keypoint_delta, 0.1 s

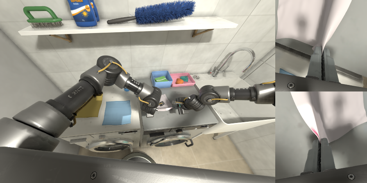R 282 621 360, -18 91 38, -9 -40 91, 3. L 84 621 341, 10 91 41, 9 40 -91, 3. Base. Head 5 50. Camera 1007, 0 77 64, 100 0 0

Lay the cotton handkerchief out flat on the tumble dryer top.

R503517472499501500498496508 L502517471503501500502496508
